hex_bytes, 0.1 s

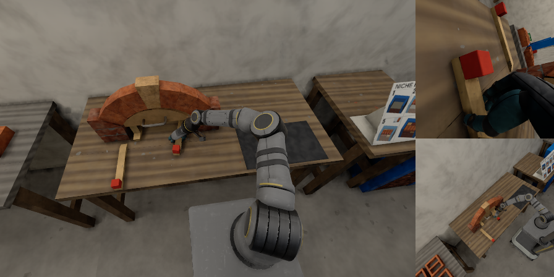R -147 755 520, -11 94 32, -94 0 -34, 25, tips 20 20 104, 16 59 105, 3 55 104. Base. Head -8 55. Camera 772, 0 82 57, 100 0 0

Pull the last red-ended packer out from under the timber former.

7F883780E7EF7FD7CEE11800800800800800800800800800800800800800800
